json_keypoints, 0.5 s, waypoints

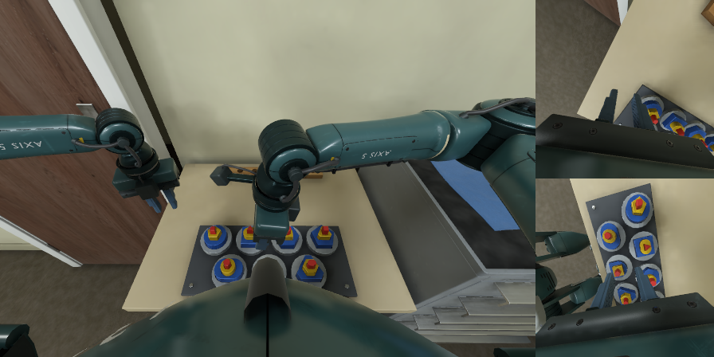R 307 11 156, 1 16 -99, 100 -1 1, 36. L 404 249 119, 0 0 -100, 31 -95 0, 26. Base. Head 0 46. Camera 110 0 514, 70 0 -72, 0 -100 0
{"right": {"points": [305.1, -8.3, 274.3, 278.6, 11.7, 155.6, 334.5, 11.2, 156.2]}, "left": {"points": [403.6, 249.4, 239.4, 411.1, 227.4, 119.4, 396.7, 271.1, 119.3]}, "base": [0.0, 0.0, 0.000], "head": [-0.001, 0.800]}

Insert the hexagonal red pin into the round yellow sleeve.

{"right": {"points": [349.6, -136.8, 280.6, 314.7, -128.2, 160.9, 385.0, -128.8, 161.0]}, "left": {"points": [403.8, 248.5, 239.2, 411.1, 227.3, 119.1, 396.7, 271.0, 119.4]}, "base": [0.4, 0.1, 0.000], "head": [-0.007, 0.792]}
